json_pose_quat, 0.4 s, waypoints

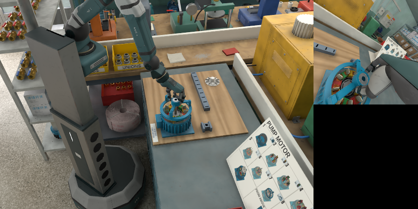R 180 -484 189, 1 -1 -100, 20 -98 1, 24, tips 16 18 124, 16 71 125, 6 44 63. Base. Camera -682 -1039 1113, 58 45 -68, 59 -81 -4
{"arm": {"position": [0.180, -0.484, 0.189], "rotation": [0.004, 0.995, 0.100, 0.005], "gripper": 0.024, "thumb": [0.016, 0.018, 0.124], "index": [0.016, 0.071, 0.125], "middle": [0.006, 0.044, 0.063]}, "base": [0.000, 0.000, 0.000]}

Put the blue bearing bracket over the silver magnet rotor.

{"arm": {"position": [0.180, -0.484, 0.158], "gripper": 0.009, "thumb": [0.020, 0.063, 0.107], "index": [0.022, 0.028, 0.104]}}
